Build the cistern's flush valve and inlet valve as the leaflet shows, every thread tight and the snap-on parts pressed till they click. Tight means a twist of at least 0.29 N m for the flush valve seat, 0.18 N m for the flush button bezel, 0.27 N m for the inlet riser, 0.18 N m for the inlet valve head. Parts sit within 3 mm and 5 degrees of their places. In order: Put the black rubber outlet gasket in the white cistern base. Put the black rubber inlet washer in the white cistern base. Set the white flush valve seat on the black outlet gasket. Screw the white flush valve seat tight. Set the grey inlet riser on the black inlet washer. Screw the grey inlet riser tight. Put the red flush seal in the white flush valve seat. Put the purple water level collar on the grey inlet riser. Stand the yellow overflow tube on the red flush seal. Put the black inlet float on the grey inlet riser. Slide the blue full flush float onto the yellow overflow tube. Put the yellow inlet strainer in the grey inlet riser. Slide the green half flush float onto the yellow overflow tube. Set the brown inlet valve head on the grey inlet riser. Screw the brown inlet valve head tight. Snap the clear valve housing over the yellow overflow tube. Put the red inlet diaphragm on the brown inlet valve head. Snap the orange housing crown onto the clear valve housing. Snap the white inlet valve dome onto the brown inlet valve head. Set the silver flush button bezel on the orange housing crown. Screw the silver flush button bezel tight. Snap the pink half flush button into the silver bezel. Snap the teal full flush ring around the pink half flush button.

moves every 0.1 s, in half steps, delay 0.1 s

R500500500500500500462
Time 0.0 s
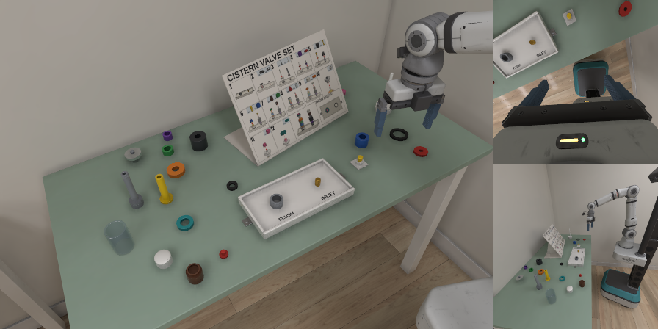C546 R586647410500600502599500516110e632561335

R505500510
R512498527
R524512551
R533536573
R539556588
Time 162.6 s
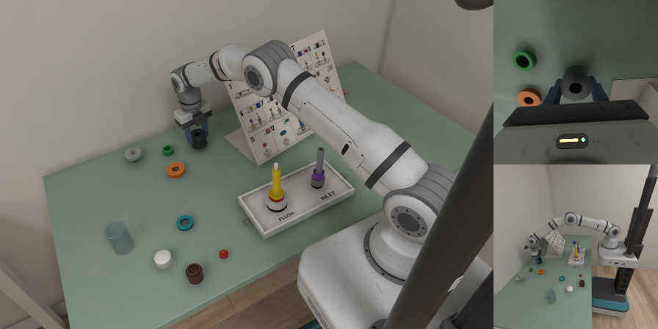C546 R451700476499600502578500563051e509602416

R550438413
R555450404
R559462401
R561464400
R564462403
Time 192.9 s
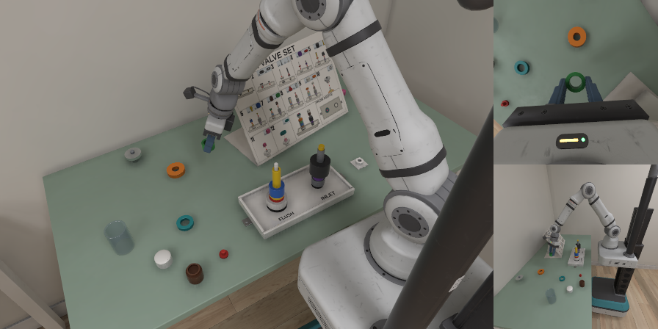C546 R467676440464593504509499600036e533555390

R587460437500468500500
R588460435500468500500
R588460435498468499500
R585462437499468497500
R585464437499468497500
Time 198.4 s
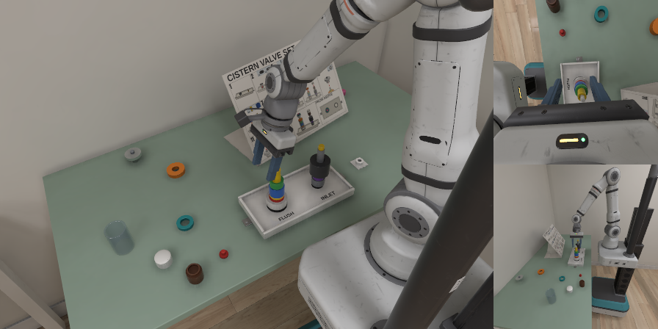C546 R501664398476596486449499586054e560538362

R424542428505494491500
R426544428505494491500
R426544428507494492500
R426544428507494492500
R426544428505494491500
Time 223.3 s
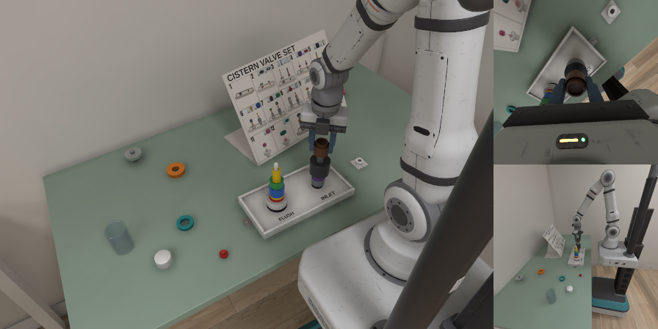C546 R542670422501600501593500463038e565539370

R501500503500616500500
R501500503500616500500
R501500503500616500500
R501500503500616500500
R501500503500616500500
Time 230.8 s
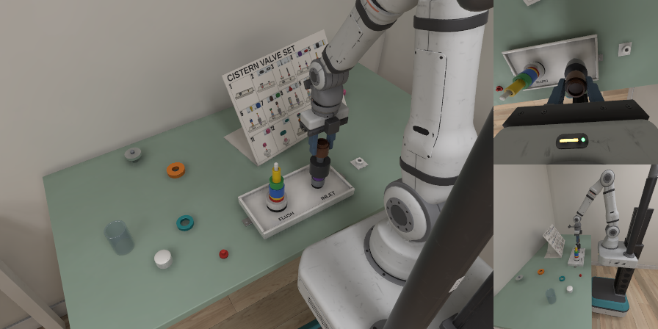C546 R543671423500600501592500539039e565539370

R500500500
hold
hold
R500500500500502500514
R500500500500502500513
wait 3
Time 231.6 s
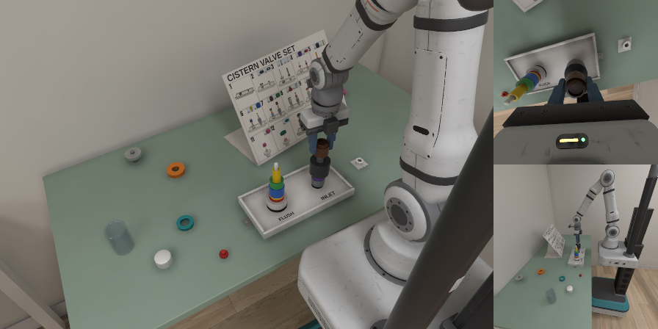C546 R543671423500600501594500533039e565539370

hold
hold
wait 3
R500476500
R498452499
R487424494500496500500
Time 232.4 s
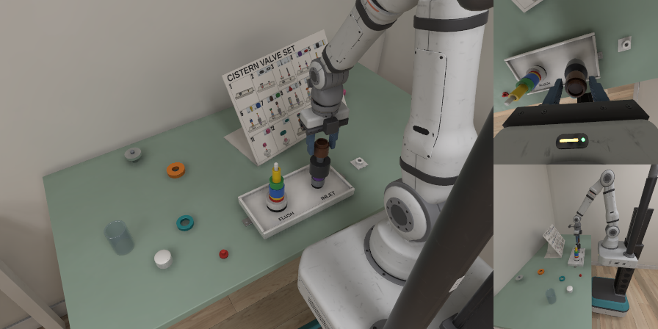C546 R543669423500600501595500533051e566539369

R473414487500492500500
R440430479500488500500
R412460472500488500519
R394488469500486500500
R389502465497488501500
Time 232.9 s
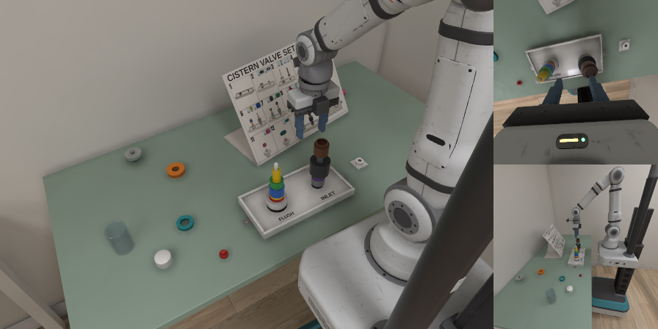C546 R532652419500600502592499539051e570537357

R390510463497488501500
R390516463499488502500
R389522465499488502500
R389526465499490502500
R391528468499490502500
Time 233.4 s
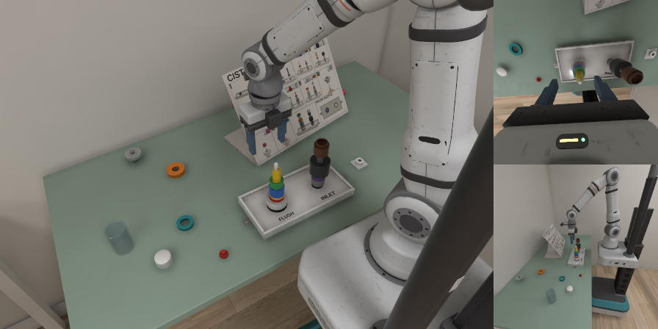C546 R504655410500600502587499549070e559539363

R391528466499490502500
R391528466499490502500
R389528465500490500500
R389528467500490500500
R391528468499490502500
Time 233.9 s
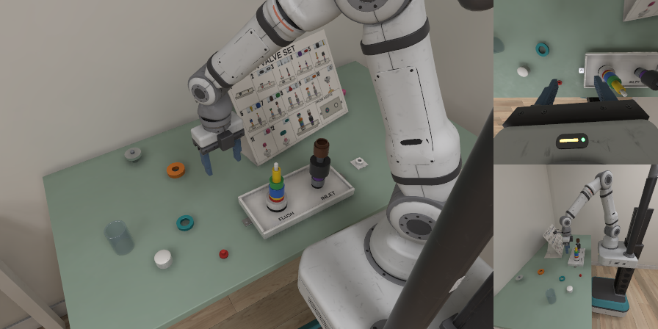C546 R477661401500600502583499556070e540545367

R393528468499490502500
R391528466499490502500
R390528463499490502500
R392526462499490502500
R392526464499490502500
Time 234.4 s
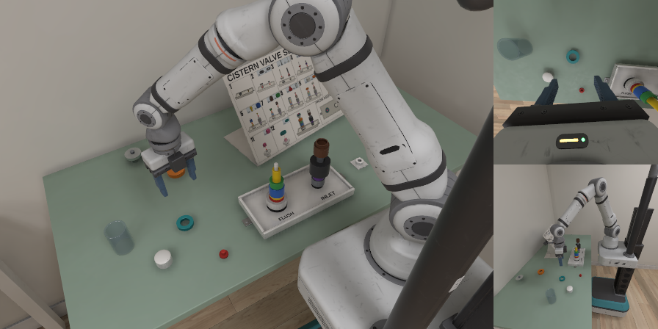C546 R449668393500600502577499563070e519555368

R391528466500488500500
R391532466500488500500
R393534466499490502500
R400542471499490502500
R410550474499490502500
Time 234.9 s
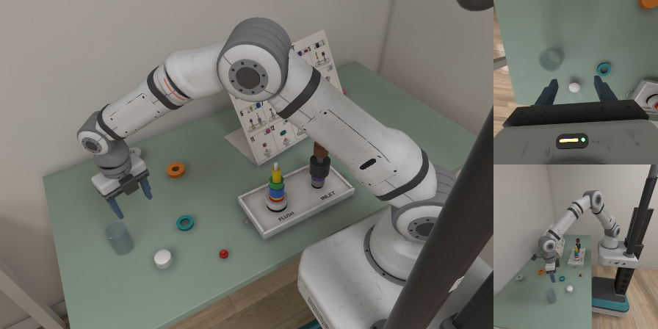C546 R422675384500600501571499570070e500572366

R436552482499490502500
R465544491499492502500
R488526498
R496510499
hold
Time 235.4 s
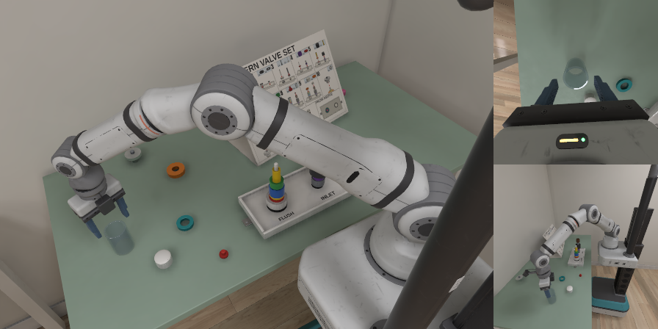C546 R408686380499600501566500575070e489587365

hold
R502518501
R502538501
R502548501
R502542501
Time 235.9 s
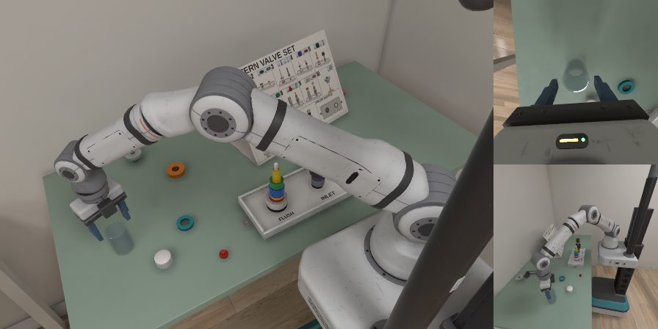C546 R408689380499600501566500575070e488589365

R504526501
R502510501
hold
R501498498500500500460
R501498498500500500460
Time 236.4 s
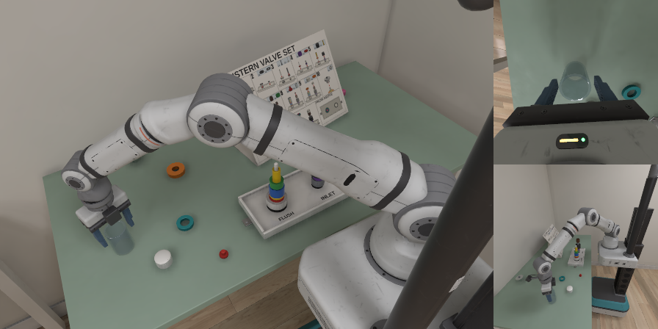C546 R408695380499600501566500575070e487592365

R500500500500500500460
R500500500500500500460
R500500500500500500460
R500500500500500500490
R500500500500500500490
R500500500500500500490
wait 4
R502478501
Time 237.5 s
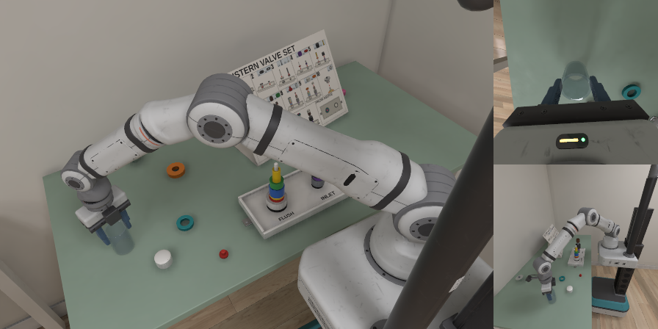C546 R408695380499600501566500575054e487592365

R508452502
R535430509
R564426516
R587432523
R598442527
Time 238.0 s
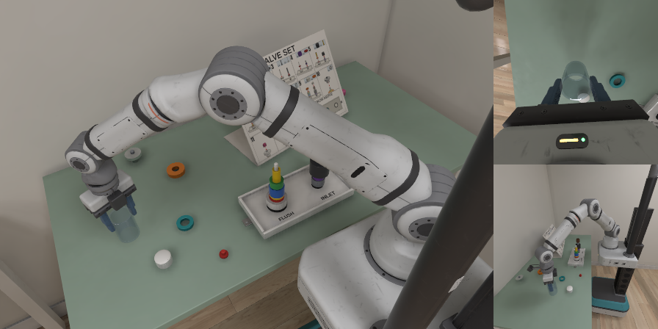C546 R417682382498600501566500575054e494580365

R604452529
R607454527
R609456526
R607458525
R607458527
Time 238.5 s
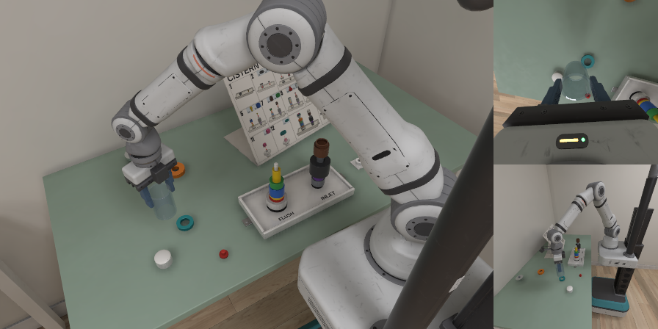C546 R443670389498600501566500575054e513560367

R606458529
R606458529
R605458527
R605458527
R607458527
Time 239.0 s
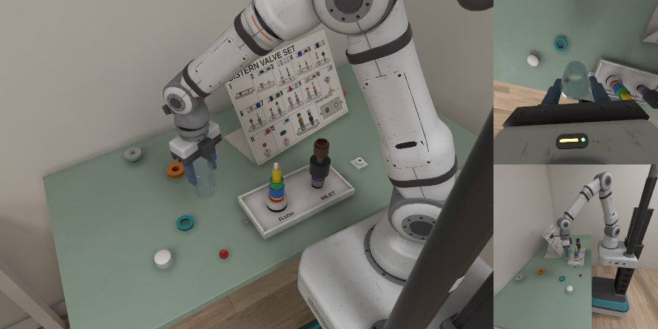C546 R470659396498600501566500575054e535546366

R607458527
R607458527
R607458527
R607460527
R598472527
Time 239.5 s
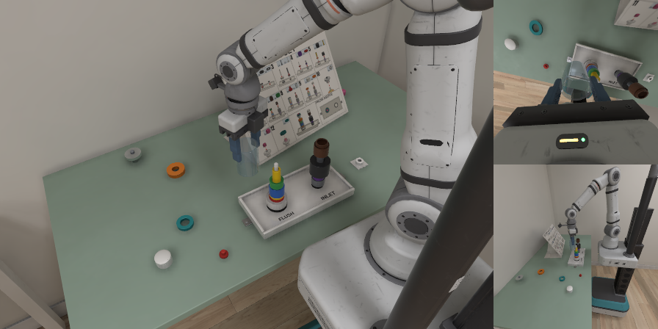C546 R497649403498600501566501575054e558539360

R587490523
R554520515
R523546507
R503560503
R499562502
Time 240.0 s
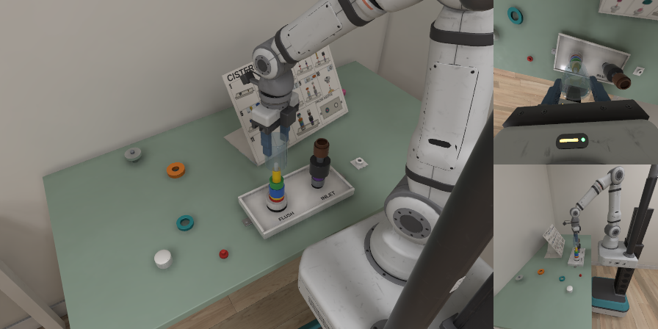C546 R512652407499600501566500575054e566537356

R503554499
R501546498
R500526500
R500510500
hold
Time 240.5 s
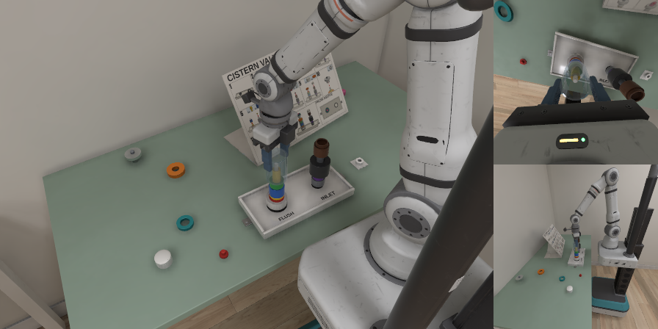C546 R512664407499600501566500575054e559539363

hold
R498500499
R498502499
R498504499
R500508500
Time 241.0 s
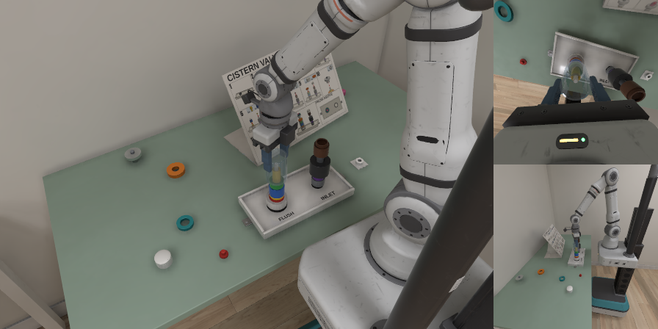C546 R512664407499600501566500575054e559539363

R500514500
R503520499
R501522498
R500522500
R500520500
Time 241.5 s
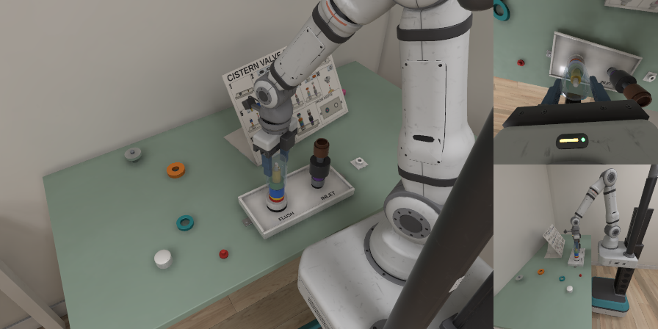C546 R512668406499600501566500575054e556540365

R500518500
R500510500
hold
hold
R500516500
R502534501
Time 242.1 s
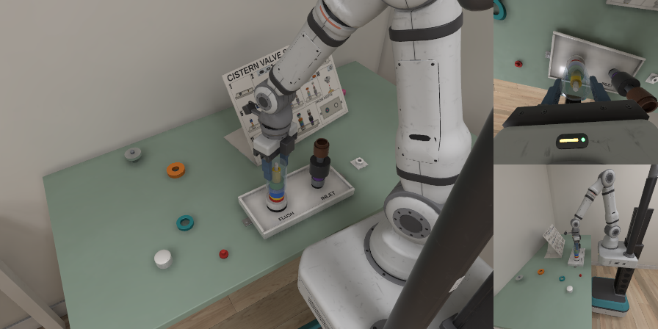C546 R512671406499600501566500575054e554540367

R502544501
R502538501
R501528498
R500520500
R500516500
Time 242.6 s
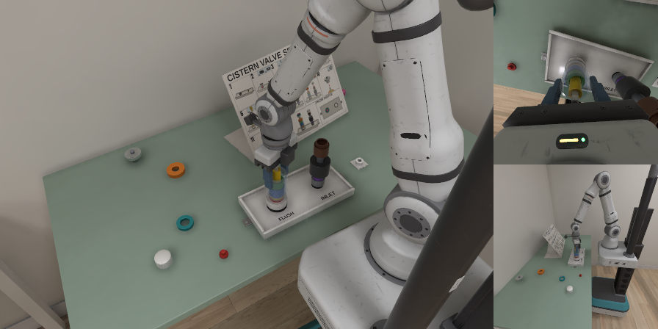C546 R512680407499600501566500575054e548543373

R500514500
hold
R500506500
hold
hold
R500500500
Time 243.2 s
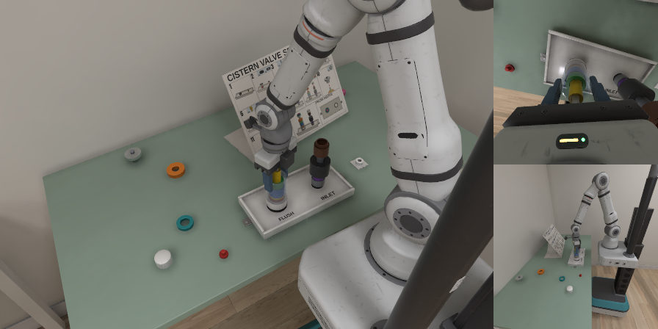C546 R512682407499600501566500575054e546544375

hold
hold
hold
R500500500500500500515
R500500500500500500513
hold
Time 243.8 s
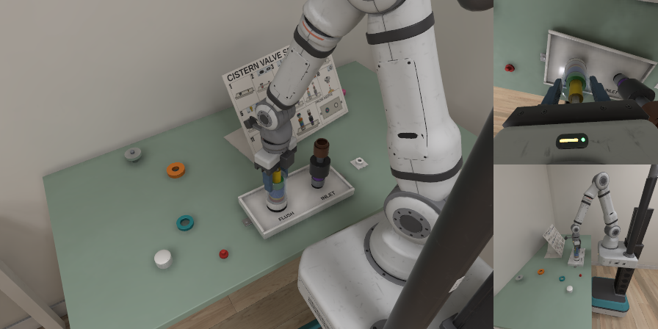C546 R512682407499600501566500575055e546544374

hold
hold
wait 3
R500482500
R500458500
R500426500
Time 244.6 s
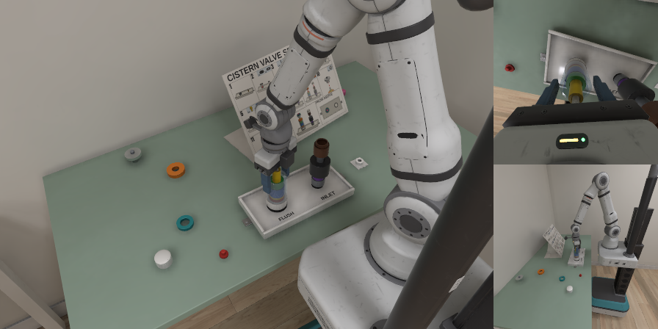C546 R512682407499600501566500575067e547544374

R501406498
R492404491
R481418479
R455456456
R432492437500500500460
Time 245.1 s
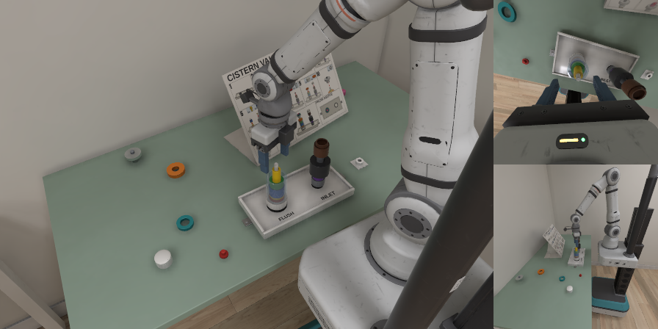C546 R510661405499600501566500575067e561538361

R423522425500500500460
R423532425500500500460
R427542425500500500466
R429550427
R433564433497500501500
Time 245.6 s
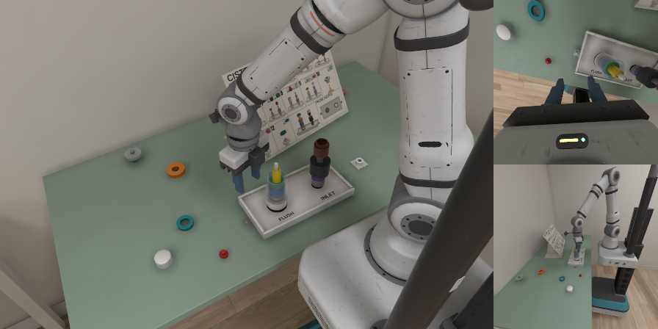C546 R493664387500600502566499575041e551540359

R437574440
R447586450
R456594459
R470602469
R479602479
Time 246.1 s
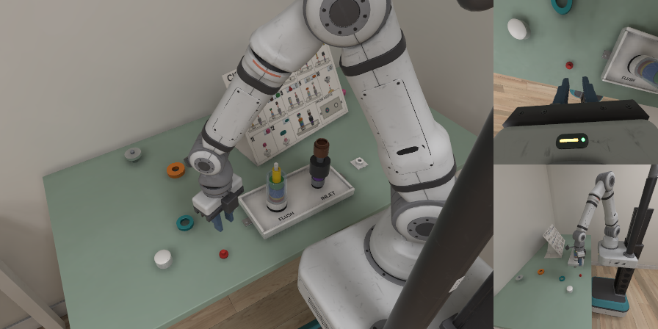C546 R478683373500600502566499575025e529548360

R489584488
R497560495
R500530500
hold
hold
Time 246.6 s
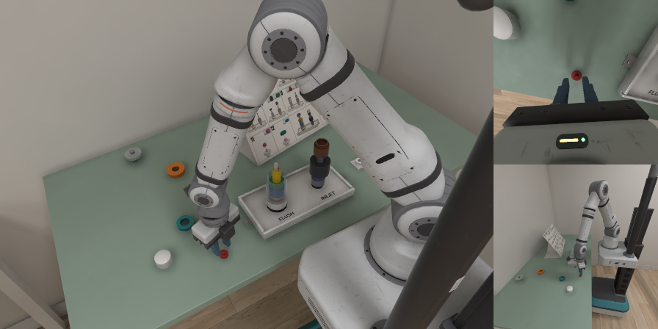C546 R475701370499600501566499575025e513559362

hold
R502514501
R504528501
R504528501
R502516501
R502506501
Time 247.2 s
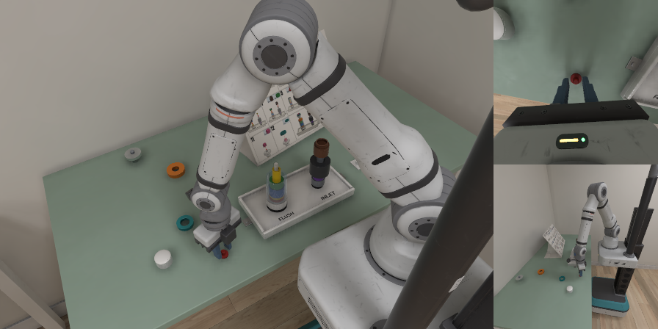C546 R476706370499600501566500575025e510561362

R500502500
hold
R500500500500500500475
R500500500
hold
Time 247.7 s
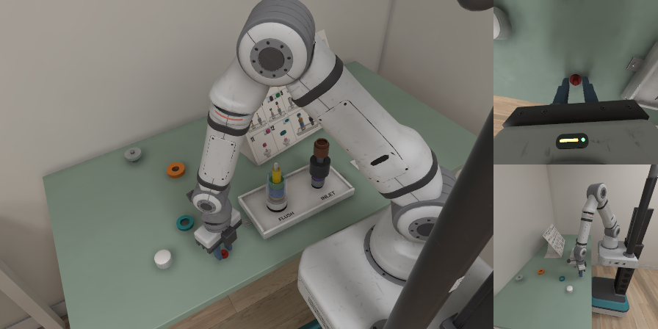C546 R476706370499600501566500575024e510562363

hold
hold
hold
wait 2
R502480501
R506458500
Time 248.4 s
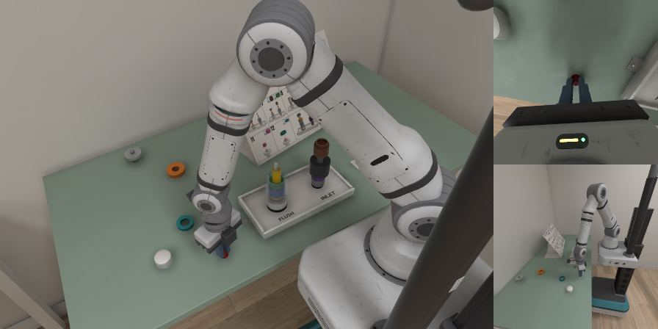C546 R476706370499600501566500575011e510562363

R529436509
R553428517
R576430526
R588438528
R591446531
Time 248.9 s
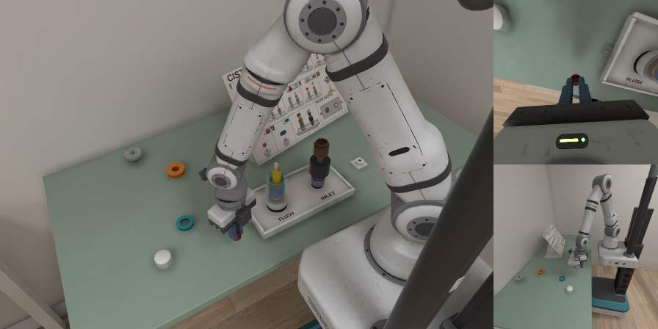C546 R487690374498600501566500575011e525551362

R592450533
R593452538
R591452543
R587452550
R581452557
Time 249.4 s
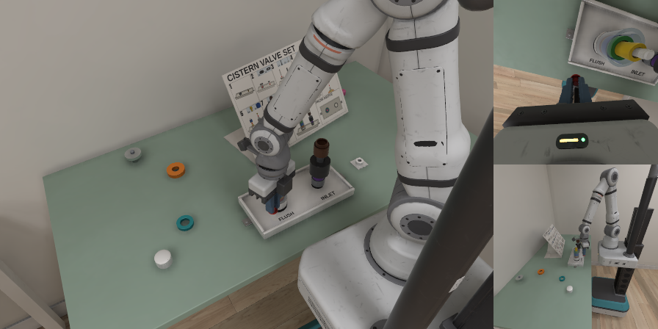C546 R511677384498600501566501575011e550540361

R574454563
R571454568
R566454575
R561452580
R558452583
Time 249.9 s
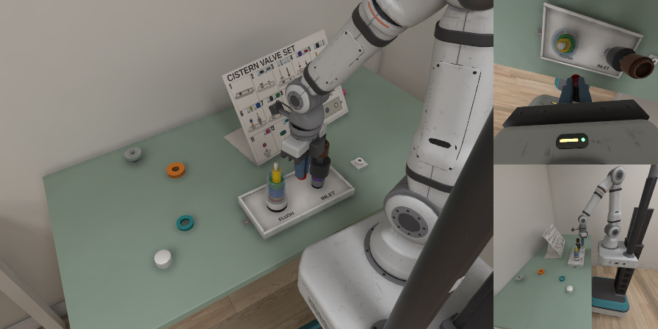C546 R529666400498600501566501575011e568537356

R555454585
R553462586
R547474582
R532498558
R517518533
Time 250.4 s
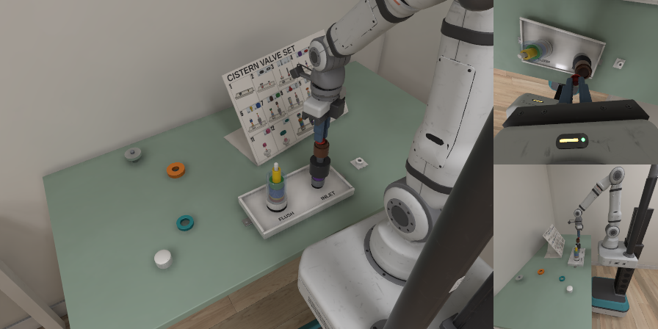C546 R542656421498600501566500575011e571537356

R505518512
R501508504
hold
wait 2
R500502500
R500506500
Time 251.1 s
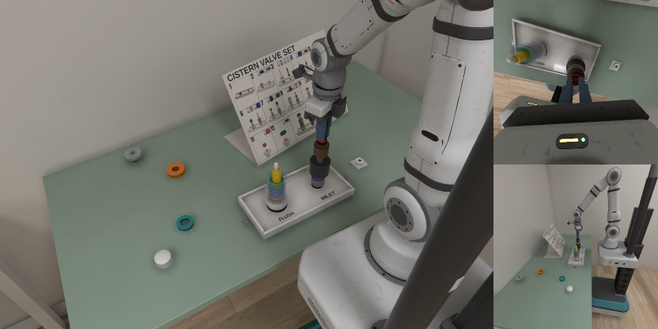C546 R543659423499600501566500575011e570537361

R500508500
R500510500
R500510500
R500508500
R500504500
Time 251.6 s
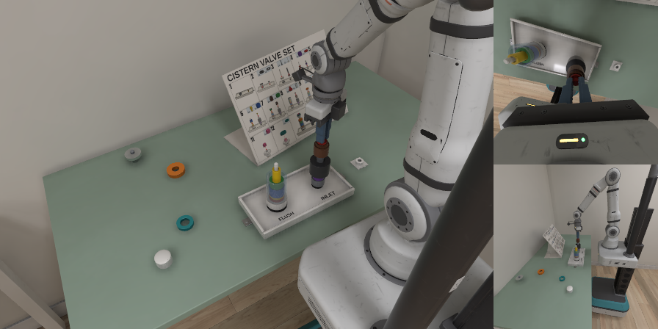C546 R543661423499600501566500575011e569538362

R500506500
R500508500
hold
hold
R500502500500500500514
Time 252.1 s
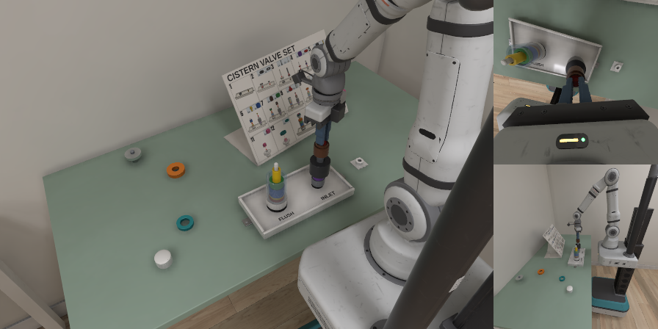C546 R543663423499600501566500575011e568538364

R500502500500500500512
hold
hold
hold
hold
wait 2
